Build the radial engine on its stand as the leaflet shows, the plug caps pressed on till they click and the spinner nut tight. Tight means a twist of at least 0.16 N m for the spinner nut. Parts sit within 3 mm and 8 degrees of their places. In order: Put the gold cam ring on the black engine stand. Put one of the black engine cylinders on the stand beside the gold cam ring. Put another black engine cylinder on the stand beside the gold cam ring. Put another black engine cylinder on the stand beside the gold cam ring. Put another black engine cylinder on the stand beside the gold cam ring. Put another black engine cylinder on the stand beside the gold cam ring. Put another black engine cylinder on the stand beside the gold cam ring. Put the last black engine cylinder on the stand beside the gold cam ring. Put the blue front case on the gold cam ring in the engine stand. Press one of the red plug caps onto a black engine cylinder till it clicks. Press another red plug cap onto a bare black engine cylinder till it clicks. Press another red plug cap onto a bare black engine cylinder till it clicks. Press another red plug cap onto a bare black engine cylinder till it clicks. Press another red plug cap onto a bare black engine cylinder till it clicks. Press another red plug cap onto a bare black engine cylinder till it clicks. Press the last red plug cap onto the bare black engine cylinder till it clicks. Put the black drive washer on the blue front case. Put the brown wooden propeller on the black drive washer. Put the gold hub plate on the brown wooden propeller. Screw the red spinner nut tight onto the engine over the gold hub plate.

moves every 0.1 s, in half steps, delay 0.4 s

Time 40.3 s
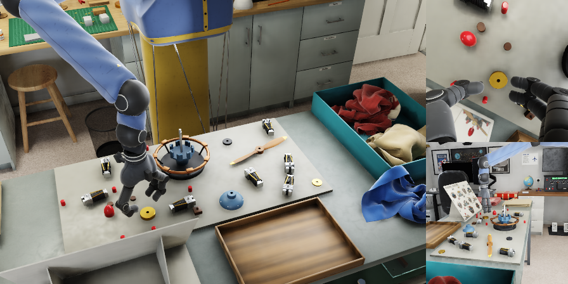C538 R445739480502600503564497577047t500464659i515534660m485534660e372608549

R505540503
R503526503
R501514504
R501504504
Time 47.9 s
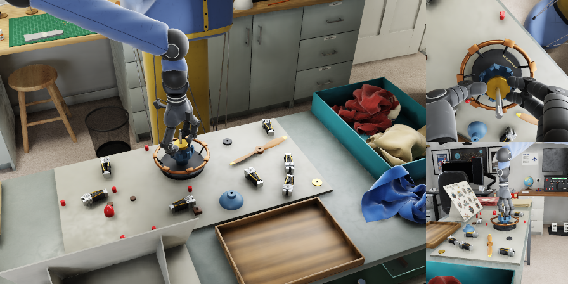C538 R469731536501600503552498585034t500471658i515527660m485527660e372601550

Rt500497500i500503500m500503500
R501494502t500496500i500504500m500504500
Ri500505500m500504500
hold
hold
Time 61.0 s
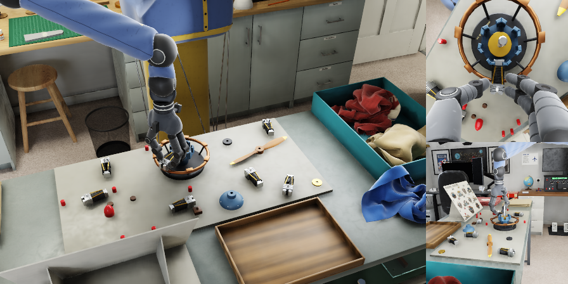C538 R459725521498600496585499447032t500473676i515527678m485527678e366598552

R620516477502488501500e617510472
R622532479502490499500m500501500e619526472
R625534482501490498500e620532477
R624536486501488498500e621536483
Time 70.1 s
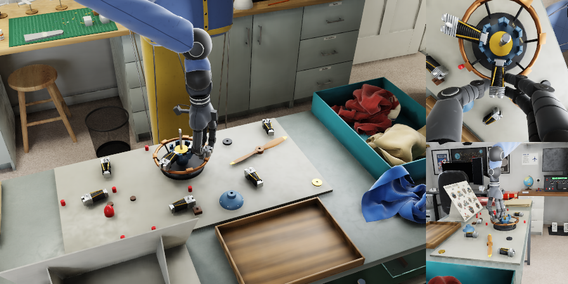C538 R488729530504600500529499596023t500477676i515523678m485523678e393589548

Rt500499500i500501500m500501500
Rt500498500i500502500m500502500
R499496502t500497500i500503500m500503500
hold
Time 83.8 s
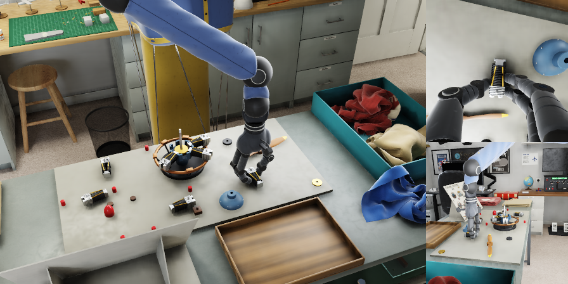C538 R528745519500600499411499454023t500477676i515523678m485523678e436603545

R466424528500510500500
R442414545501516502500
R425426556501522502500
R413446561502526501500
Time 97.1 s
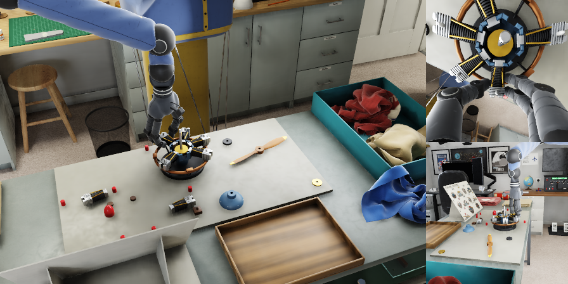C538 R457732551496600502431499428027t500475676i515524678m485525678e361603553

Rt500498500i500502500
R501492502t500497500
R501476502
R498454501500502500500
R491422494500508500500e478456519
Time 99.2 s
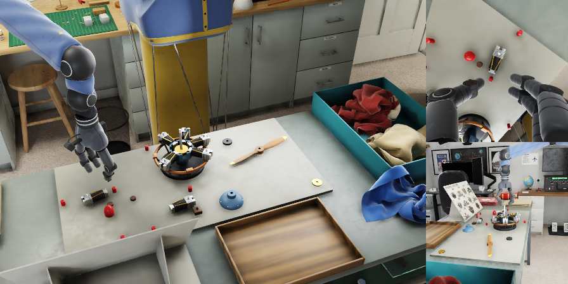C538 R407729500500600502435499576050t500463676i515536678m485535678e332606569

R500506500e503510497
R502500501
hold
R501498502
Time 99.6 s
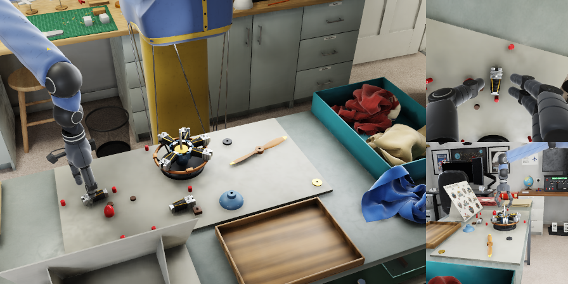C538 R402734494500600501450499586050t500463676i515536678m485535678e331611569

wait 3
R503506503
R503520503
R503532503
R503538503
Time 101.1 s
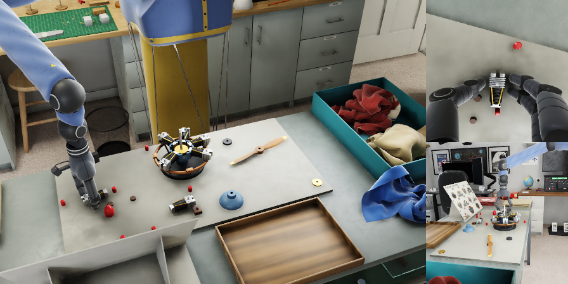C538 R402745494499600501449499586037t500469676i515529678m485529678e333616567

Rt500521491i500482494m500483494
Rt500521491i500482494m500483494
Rt500522491i500481494m500482494
hold
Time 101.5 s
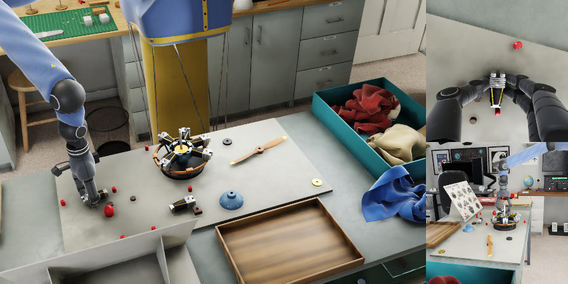C538 R402746494500600501449499586025t500476676i515524677m485523677e333616567

hold
R501494502
hold
hold
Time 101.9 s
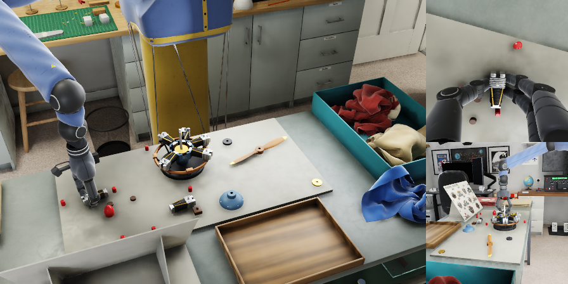C538 R402746494500600501449499586024t500476675i515523677m485522677e333616567

hold
R501492502
R501484504
R508464508500502500500
R520446518499504502500
R546438535499510502500e507476498
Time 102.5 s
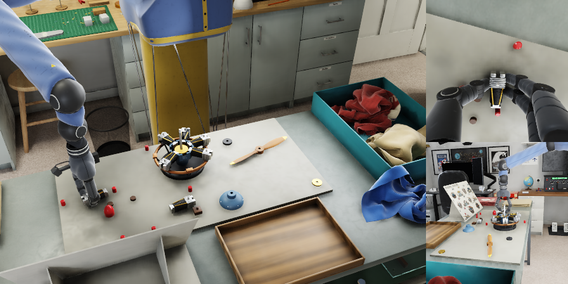C538 R402745494499600501449499586024t500476675i515523677m485522677e333616567

R572438555499516502500e514474493
R584450566499520502500e522482487
R588462573499522502500e527490483
R589470576501522502500e537490477
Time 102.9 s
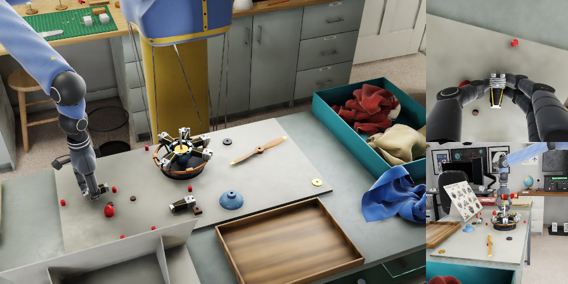C538 R405737497499600500451499587023t500476675i515523677m485522677e333612568

R591472576502522501500e546474475
R591476576502522501500e559460472
R590478574501520502500e560472471
R578486565502518501500e550494474
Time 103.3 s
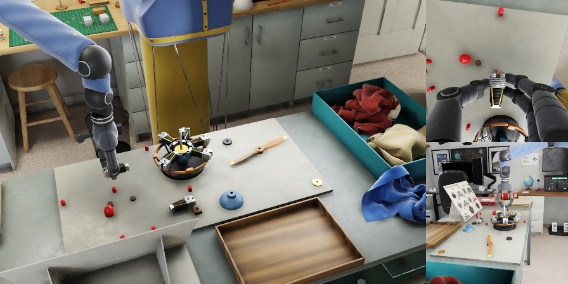C538 R423728511498600499466500594023t500476675i515523677m485522677e338607564

R559492551502514501500e536500481
R538500535502510501500e526500486
R524504519e513508491
R512504509e505510495
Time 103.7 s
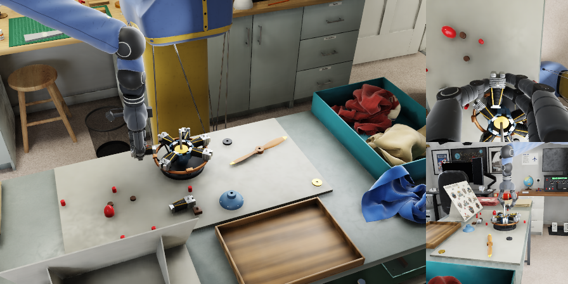C538 R443723527496600500481500598023t500477675i515523677m485522677e350601559

R503504505e498504499
Re496504501
hold
hold
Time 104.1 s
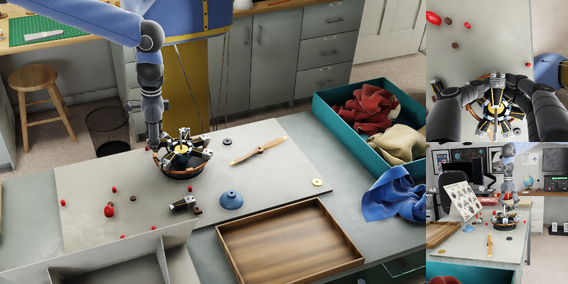C538 R450724533496600500487499599023t500476675i515523677m485522677e355601556

hold
hold
hold
R501498502
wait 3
R501504504
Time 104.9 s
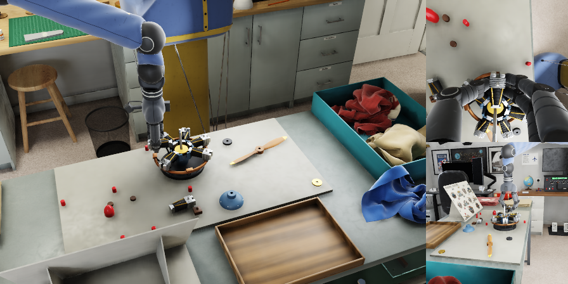C538 R450725533496600501487499599023t500476675i515523677m485522677e355601556

R501510504
R501510502498502499500
R503506503
hold
R503498503
R503500503
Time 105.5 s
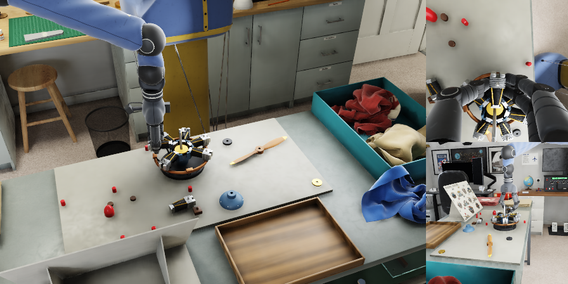C538 R450727534496600501487499599023t500476675i515523677m485522677e355603556

R503502503
R501502502
R501502502
hold
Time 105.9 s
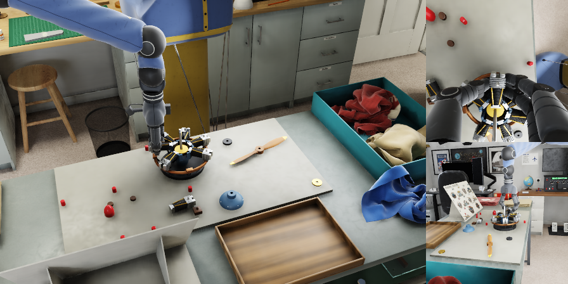C538 R450728534496600500488499599023t500476675i515523678m485522677e356603556

hold
hold
R503504503499500502500
R504510501
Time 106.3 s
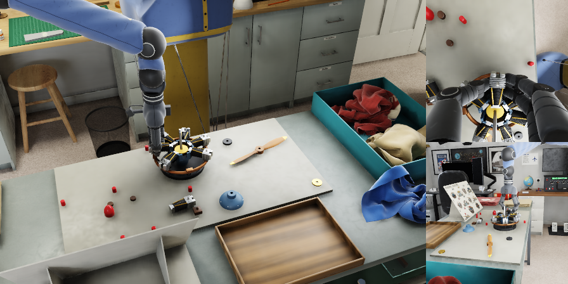C538 R450729534496600500488499599023t500476675i515523678m485522677e356604555

R504512501499500502500
R503510503t500516494i500486495m500487495
R503506503t500506499i500495499m500495499
Rt500499500i500501500m500501500
Rt500498500i500502500m500502500
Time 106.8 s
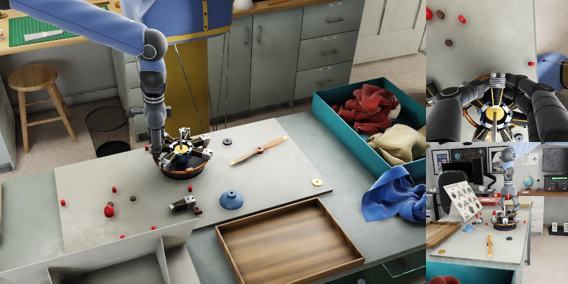C538 R450731534495600500488499599023t500477675i515523678m485522677e357605555

R503496503t500498499i500503500m500503500
hold
hold
Rm500502500
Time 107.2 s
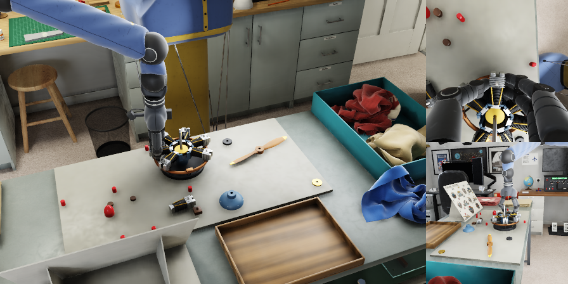C538 R451732534495600500488499599027t500474676i515524678m485523678e358605554

Rt500501500
R501494502m500503500
R499480504
R501462504
R505432497500498500500m500501500e498468508
R512412487500496500500t500499500e504448509
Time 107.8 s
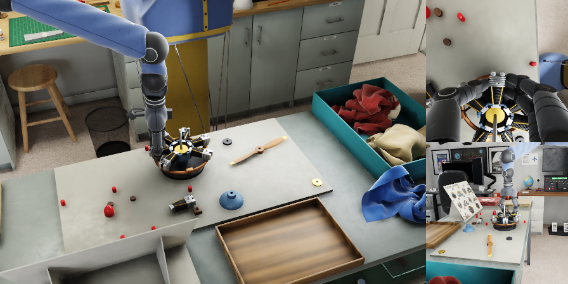C538 R451732534495600500488499599030t500474675i515527678m485524677e358605554

R521418468500492500500t500498501i500501500m500501501e523432506
R531442448502488501500t500494501i500505500m500505501e538442498
R543480425501484498500t500490501i500509500m500509501e554478484
R553518413501480498500e566510472
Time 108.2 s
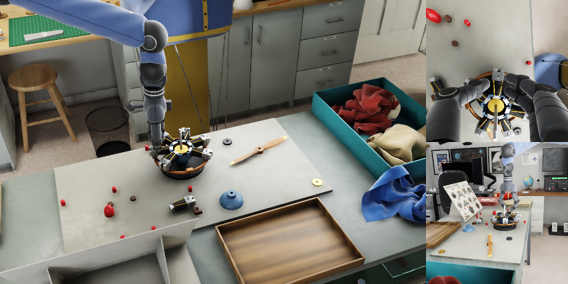C538 R452719532495600500486500599030t500474675i515527678m485527677e357597556

R553542411501480498500e570524469
R553552413499480496500
R552552415497480495500
R549552418497480497500
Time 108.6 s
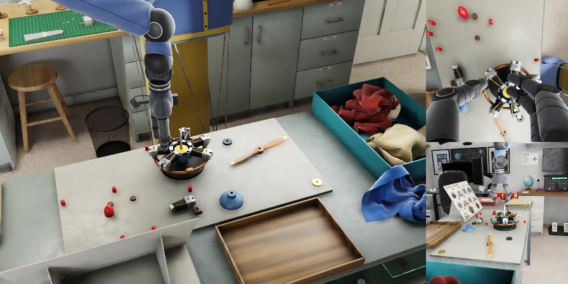C538 R461714517496600501474498597046t500465676i515534678m485534678e369590553

R539548432499484498500
R529542446499488498500
R515532467497492497500e532524490
R508524486
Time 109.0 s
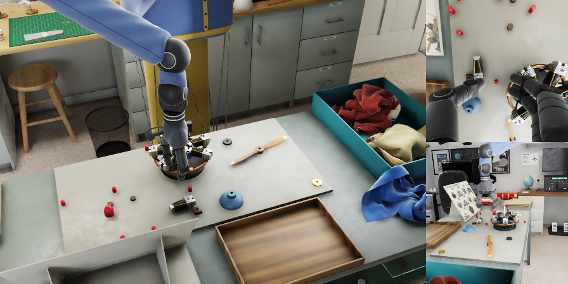C538 R472726497498600501460498592050t500463676i515536678m485535678e386598547

R501512496
R499506502
hold
R501500502
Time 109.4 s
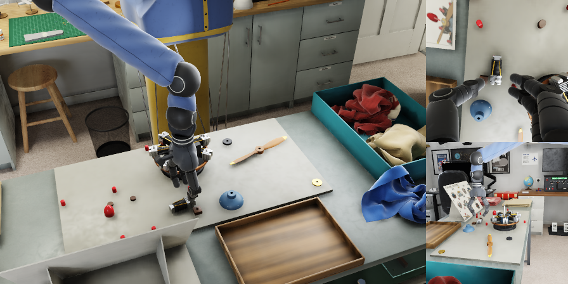C538 R476734488499600502454498589050t500463676i515536678m485535678e394602545

hold
hold
hold
R499508504
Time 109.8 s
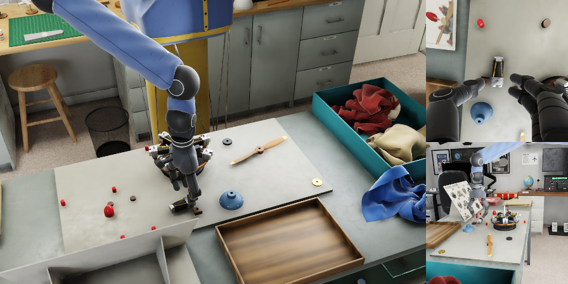C538 R476735488500600501454499589050t500463676i515536678m485535678e393603544

R498520506
R499532504
R500536500
R499530502
R499518504t500504500i500496500m500495500
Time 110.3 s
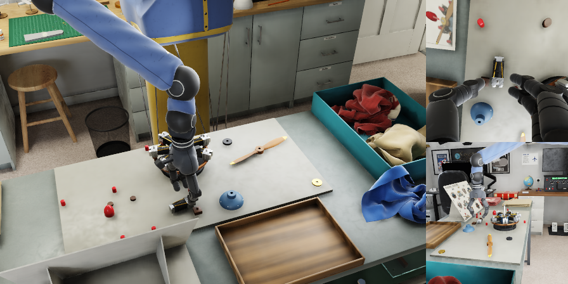C538 R476737488500600501454499589050t500463676i515536678m485535678e393605544

R499512504t500511501i500488500m500487500
R501514504i500488500m500487500
Rt500511501i500488500m500487500
Rt500513500i500495500m500494500
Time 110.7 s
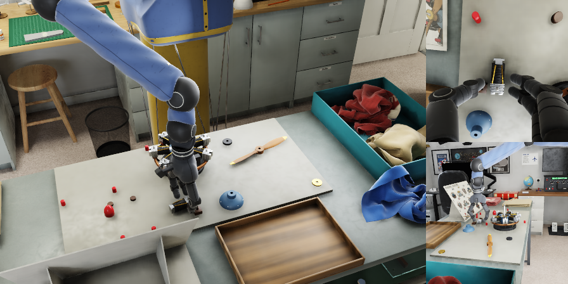C538 R476743488500600500454500589049t500464676i515536678m485535678e394608544

Ri500499500m500499500
Rt500508497i500495498m500494497
Rt500514494i500489496m500487495
Rt500522490i500482493m500481492
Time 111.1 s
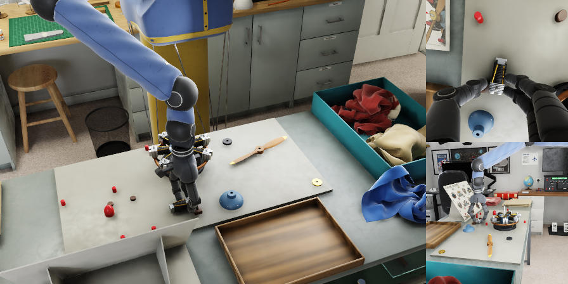C538 R476743487501600498455502589031t500469678i515523679m485522679e393609544

Rt500523490i500482493m500481492
R498506506t500523491m500482494
R498496508
R499472512501508502500
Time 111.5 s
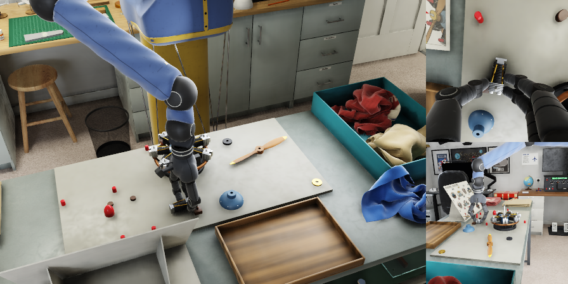C538 R476743488501600498455502589024t500474676i515521677m485520678e393609544

R500446516502520501500m500481493
R500430531500548500500e475476508
R499434549500574500500e462488509
R504450555501582498500e467502506
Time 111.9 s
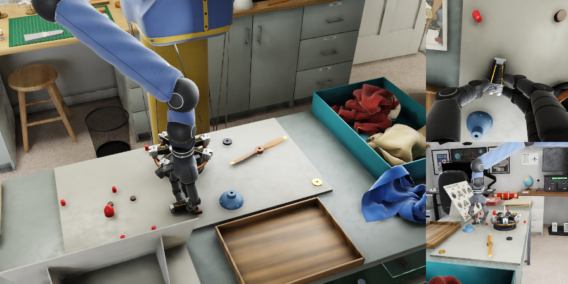C538 R476743488500600500455499589023t500475675i515520677m485520678e393608544

R504468553502584499500e470512504
R505478551502584499500e474516503
R505480551501584498500e479518503
R505478551500584500500e479518503
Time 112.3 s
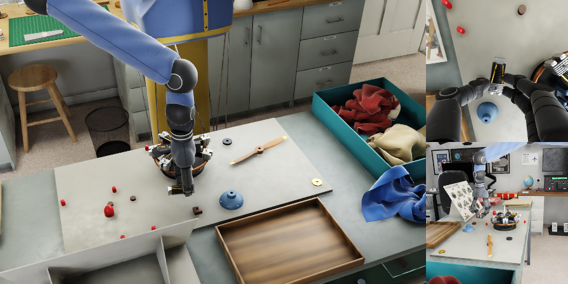C538 R475730496501600500496500600023t500475675i515520677m485520678e385604546

R502478552500584500500e481514503
R504484547501574498500e493488504
R502490540501562498500e499478504
R500496529500544500500t500521492m500479491e504488501
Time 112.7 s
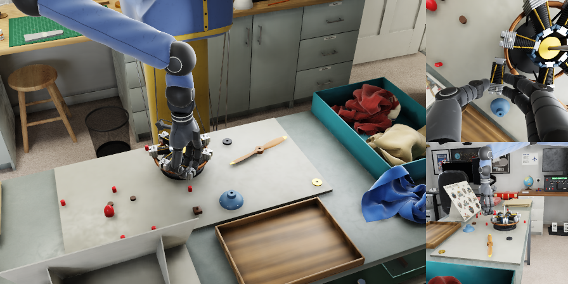C538 R476725507502600499557500582023t500475675i515520677m485520678e378607547

R501504519502526501500e506492500
R502506509502512501500e506492500
R501502502e506490500
R501500502e506492500
